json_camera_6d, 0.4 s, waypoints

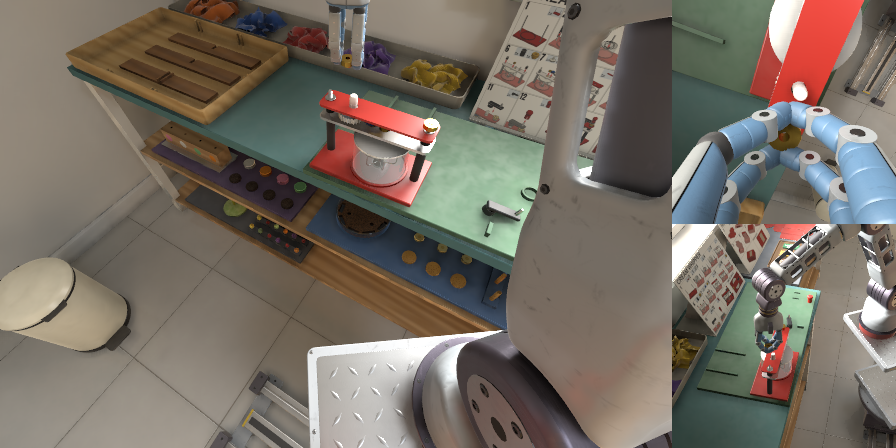R 21 -300 545, 0 55 83, -13 83 -55, 0, tips 20 1 145, 18 8 148, -18 1 145, -18 -6 147. Head -5 56. Camera 534, 0 -55 -83
{"arm": {"position": [0.021, -0.300, 0.545], "rotation": [0.991, 0.110, -0.073, -0.132, 0.827, -0.546], "gripper": 0.000, "thumb": [0.020, 0.001, 0.145], "index": [0.018, 0.008, 0.148], "middle": [-0.018, 0.001, 0.145], "ring": [-0.018, -0.006, 0.147]}, "head": [-0.086, 0.986]}

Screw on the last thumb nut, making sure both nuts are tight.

{"arm": {"position": [-0.011, -0.284, 0.577], "rotation": [1.000, 0.005, -0.003, -0.006, 0.834, -0.552], "gripper": 0.000, "thumb": [0.018, 0.010, 0.141], "index": [0.018, -0.012, 0.138], "middle": [-0.018, -0.011, 0.138], "ring": [-0.018, 0.012, 0.138]}, "head": [-0.085, 0.986]}
